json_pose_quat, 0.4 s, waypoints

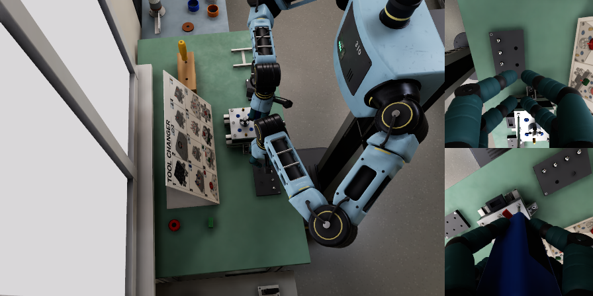R 332 -4 1064, 1 0 -100, 44 90 1, 19, tips 20 -17 129, 19 18 130, -19 17 130, -19 -17 130. L 341 147 1033, 0 0 -100, 100 -7 0, 3, tips 19 10 131, 19 -10 131, -19 -9 131, -19 10 131. Base. Camera 482 577 2106, -1 -41 -91, -100 8 -2
{"right": {"position": [0.332, -0.004, 1.064], "rotation": [0.004, 0.224, 0.974, 0.002], "gripper": 0.019, "thumb": [0.020, -0.017, 0.129], "index": [0.019, 0.018, 0.130], "middle": [-0.019, 0.017, 0.130], "ring": [-0.019, -0.017, 0.130]}, "left": {"position": [0.341, 0.147, 1.033], "rotation": [0.001, -0.730, -0.683, -0.002], "gripper": 0.003, "thumb": [0.019, 0.010, 0.131], "index": [0.019, -0.010, 0.131], "middle": [-0.019, -0.009, 0.131], "ring": [-0.019, 0.010, 0.131]}, "base": [0.000, 0.000, 0.000]}

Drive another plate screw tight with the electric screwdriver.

{"right": {"position": [0.332, -0.024, 1.080], "rotation": [0.004, 0.225, 0.974, 0.001], "gripper": 0.004, "thumb": [0.018, 0.009, 0.116], "index": [0.019, -0.021, 0.105], "middle": [-0.019, -0.021, 0.105], "ring": [-0.017, 0.022, 0.104]}, "left": {"position": [0.340, 0.147, 1.033], "thumb": [0.019, 0.010, 0.130], "index": [0.019, -0.009, 0.131]}}
